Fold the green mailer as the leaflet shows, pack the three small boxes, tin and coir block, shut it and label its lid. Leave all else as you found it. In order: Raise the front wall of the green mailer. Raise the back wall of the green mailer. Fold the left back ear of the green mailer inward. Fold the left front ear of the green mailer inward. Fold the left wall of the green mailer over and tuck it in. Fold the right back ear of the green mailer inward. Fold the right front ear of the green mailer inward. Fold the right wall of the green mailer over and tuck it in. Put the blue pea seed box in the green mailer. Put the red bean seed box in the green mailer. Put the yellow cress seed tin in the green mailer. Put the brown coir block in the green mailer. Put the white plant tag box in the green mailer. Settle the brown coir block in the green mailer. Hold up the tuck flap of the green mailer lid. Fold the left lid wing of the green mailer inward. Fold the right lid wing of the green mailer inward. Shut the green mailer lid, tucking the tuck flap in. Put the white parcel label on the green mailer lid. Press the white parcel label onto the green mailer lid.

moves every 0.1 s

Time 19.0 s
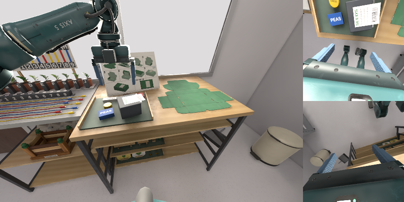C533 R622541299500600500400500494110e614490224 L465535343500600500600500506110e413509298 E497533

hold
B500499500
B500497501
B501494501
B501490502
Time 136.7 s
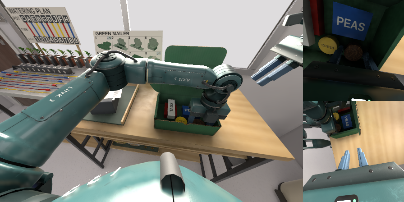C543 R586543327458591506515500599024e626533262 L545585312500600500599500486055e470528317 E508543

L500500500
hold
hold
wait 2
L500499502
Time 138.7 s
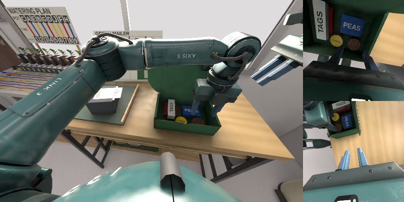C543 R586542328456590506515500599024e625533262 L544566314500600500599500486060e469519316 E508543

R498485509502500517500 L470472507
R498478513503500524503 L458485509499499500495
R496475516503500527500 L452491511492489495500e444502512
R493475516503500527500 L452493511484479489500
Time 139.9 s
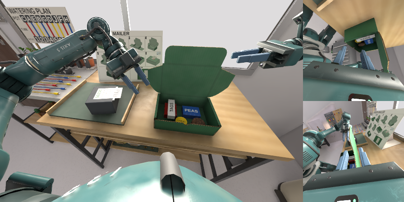C543 R566527340402518513514504599032e623549264 L488551331562571467563479575045e396536308 E508543

L484493545480473487500
L492495547480473487493
L502497548481475487500
L510498546484478488500
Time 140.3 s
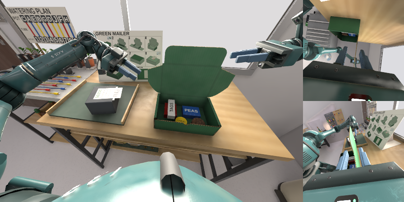C543 R566527340402517513514503599032e623548264 L484548351585548479526497597038e393541305 E508543

L519500534491487493500
L524501519497495498500
L518500507
hold
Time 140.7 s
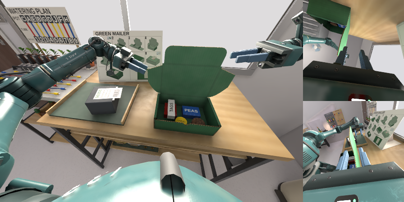C543 R566527340402517513514503599032e623548264 L491548361590541486514504599038e399543310 E508543

L500500500501500500500
hold
R497501500
R485503501501500500500
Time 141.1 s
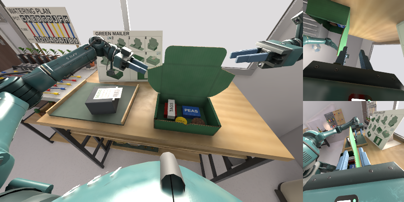C543 R565527340402517513514503599032e623549264 L492548361590541486514504599038e399543310 E508543

R472505502
R467506503
R469506504
R470506504
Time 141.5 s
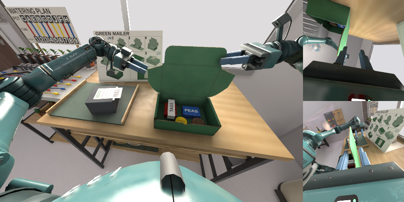C543 R553530341402517513514503599032e621551267 L492548361590541486514503599038e399543310 E508543

R472505504
R483503503
hold
hold
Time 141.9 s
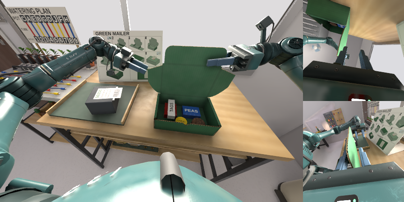C543 R545531342402517513514502599032e620552269 L492548361590541486514503599038e399543310 E508543

R501500500500500500468
R500500500
hold
hold
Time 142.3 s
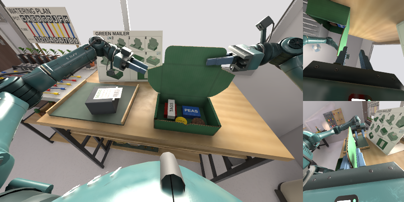C543 R545531342402517513514502599012e620552269 L492548361590541486514503599038e399543310 E508543

hold
hold
L502500500
L513501498501500500500
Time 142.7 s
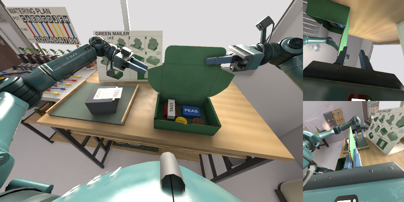C543 R545531342402517513514502599002e620552269 L492548361590541486514503599038e400543310 E508543

L524501494501500500507
L521500485
L513500478501500500518
L511500476e490496494
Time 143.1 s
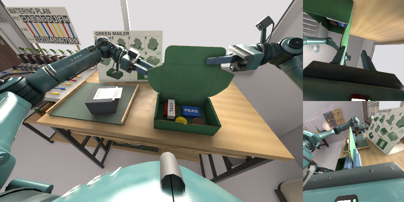C543 R545531342402517513513502599002e620552269 L500548356590541487513502599053e400543310 E508543

L517500475e496495498
L524500477
R498500501501502500500 L527500480500500500486
L524500485
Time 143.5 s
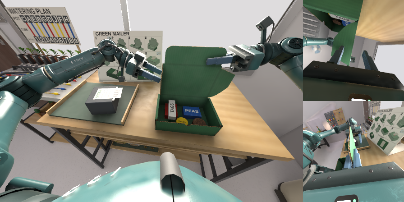C543 R545531342402517512512502599002e619552269 L508548347590541487513502599056e400542310 E508543

L520499489499501499474
L516499495
L513500499500500500486
L513500501
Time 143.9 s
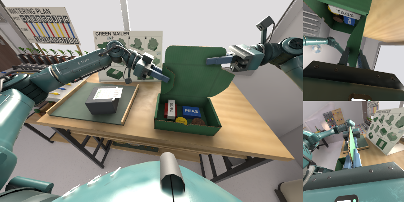C543 R545531342402517514514502599002e620552269 L515548344590541486514502599024e404542312 E508543

L515500500500500500497
L515501499
L515501499
L509500500
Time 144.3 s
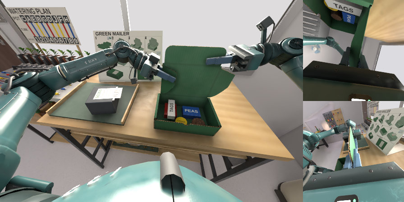C543 R545531342402517514514502599002e620552269 L522548343590541486515502599021e408541315 E508543

hold
hold
L500500500500499500479
L500500501
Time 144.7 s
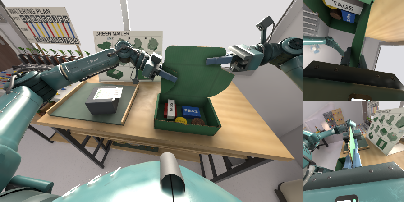C543 R545531342402517513514502599002e620552269 L522548344590541487514502599013e409541315 E508543

hold
hold
hold
hold
R501500501500501500522 L501500500
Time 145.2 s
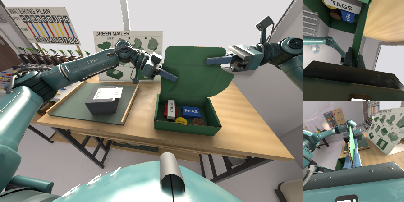C543 R545531342402517513513502599002e620552269 L522548344590541486514503599010e409541315 E508543

hold
hold
hold
hold
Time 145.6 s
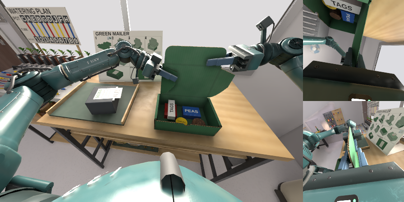C543 R545531342402517514514502599024e620552269 L522548344590541486514502599010e409541315 E508543

hold
R502500500
R511498498
R523496497
R538496497
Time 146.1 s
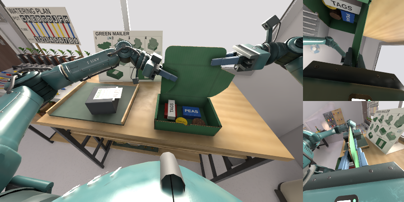C543 R550530342402517514514502599024e621552267 L522548344590541486514502599010e409541315 E508543

R548497498500500499500
R552502505499500495500
R550508513499499491509
R540523515498499488500
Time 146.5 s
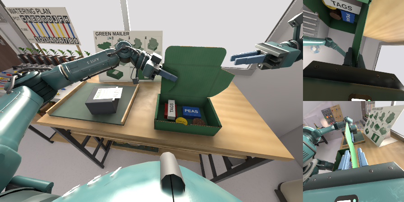C543 R572531344404524513514502599027e622548267 L522548344590541486514502599010e409541315 E508543

R529536513498500488511e496493510
R518541510498500489500e497499505
R509537507499500491500e498503503
R503523503e500502501
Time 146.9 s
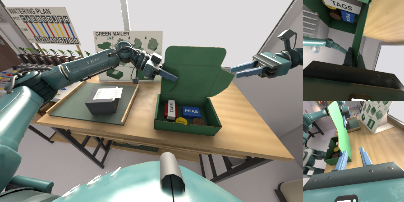C543 R580547348409539512514502599038e620547270 L522548344590541486514502599010e409541315 E508543

R501508501500500498500
hold
hold
R486501502500499500500
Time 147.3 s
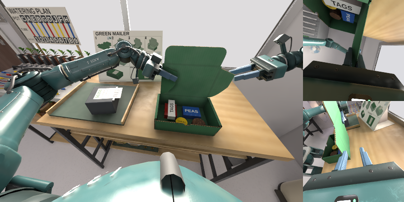C543 R581549348409540512514502599038e620547270 L522548344590541486514502599010e409541315 E508543

R474502502500499500507
R475502494
R483500483500500500519
R483499480
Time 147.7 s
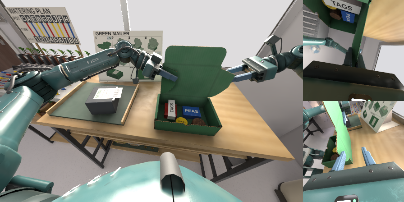C543 R571550346409541511513502599053e621549267 L522548344590541486514502599010e409541315 E508543

R477500482
R471500485
R469500488500499500487
R473500493
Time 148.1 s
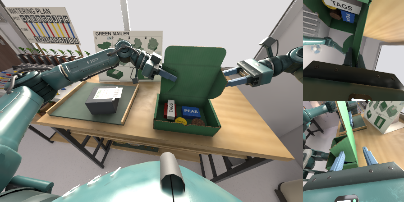C543 R560549339409541511513502599051e624551263 L522548344590541486515502599010e409541315 E508543

R479500497500500500479
R484500500
R487500503500500500486
R490500505
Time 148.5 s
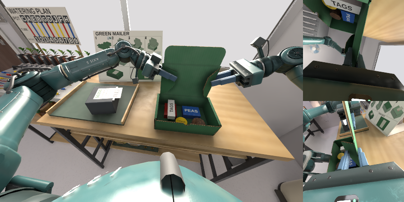C543 R553549338409541511512502599022e623552264 L522548344590541487514502599010e409541315 E508543

R492500504500500501478
R495500503
hold
R498500501
